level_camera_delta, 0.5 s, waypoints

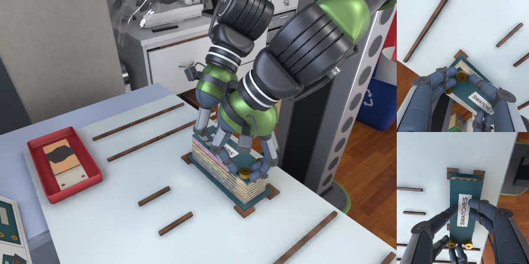R 27 346 449, 0 100 0, 69 0 72, 20, tips 0 -19 146, 12 18 147, -12 18 146. L 70 348 355, 2 100 -1, -96 2 27, 22, tips 0 20 145, 12 -19 147, -12 -19 146. Base. Camera 446, -2 60 80, 100 3 0

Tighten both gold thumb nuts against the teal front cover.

R500500500500500500501t500499500i500500500m500500500 L500501500500500500491t500495500i500505500m500504500 B500500500
